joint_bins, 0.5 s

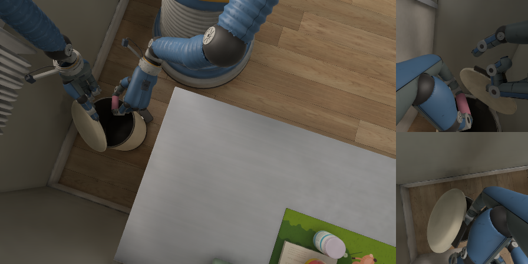R joints 107 6 3 104 -5 10 130, 650 -257 584, 57 52 -64, -36 -55 -75, 55, tips 26 19 198, 26 130 200, 11 70 119, -18 65 106. L joints 68 -12 34 78 2 70 11, 586 -205 500, 35 -61 -71, -92 -37 -13, 26, tips 26 -38 198, 28 -107 200, 11 -72 102, -19 -69 90. Torso joints 190. Camera 723 198 1659, -11 -3 -99, -32 95 1

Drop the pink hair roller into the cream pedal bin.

128 128 128 128 128 128 128 91 128 128 128 128 127 127 128 128 128 128 128 128 83 118 129 35 129 61 143 17 128 128 128 128 128 128 128 128 128 128 128 128 128
